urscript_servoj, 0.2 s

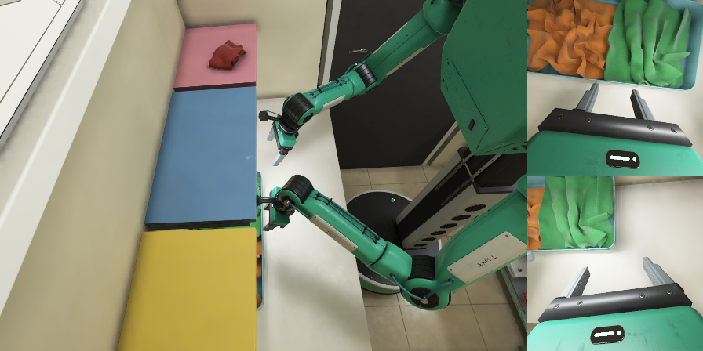R joints 24 15 -38 102 14 -90 33, 599 -98 221, 42 6 -91, 14 -99 0, 100. L joints 25 19 -38 96 16 -82 35, 629 144 186, 43 -2 -90, -5 -100 0, 61. Torso joints 886. Base. Camera 580 471 1027, 6 -50 -86, -100 2 -8
servoj([0.4234, 0.2700, -0.6718, 1.7833, 0.2435, -1.5636, 0.5732]) # right
rq_move(23) # right
servoj([0.4421, 0.3375, -0.6719, 1.6670, 0.2781, -1.4396, 0.6176]) # left
rq_move(114) # left
set_torso([0.886])
set_base([0.000, 0.000, 0.0000])

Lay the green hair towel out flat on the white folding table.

servoj([0.4394, 0.3252, -0.6679, 1.5950, 0.2579, -1.3748, 0.6235]) # left
rq_move(144) # left
set_base([0.000, 0.000, -0.0001])
